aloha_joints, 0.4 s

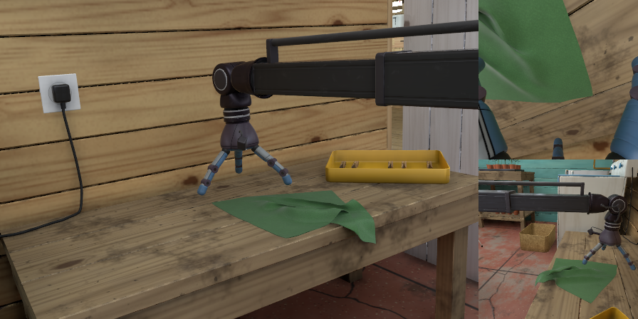R joints -52 276 276 -1 -92 -26, 664 770 464, -1 -3 -100, 21 98 -3, 142, tips 0 -108 128, 95 55 129, -95 55 129. Torso joints 230. Camera -368 528 762, 95 23 -22, 22 -97 -6
[-0.902, 0.276, 0.276, -0.015, -1.599, -0.456, 1.00, 0.000, -0.108, 0.128, 0.095, 0.055, 0.129, -0.095, 0.055, 0.129, 0.230]

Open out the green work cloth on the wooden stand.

[-0.890, 0.269, 0.269, -0.008, -1.602, -0.224, 1.00, 0.000, -0.109, 0.126, 0.095, 0.055, 0.129, -0.095, 0.054, 0.129, 0.230]
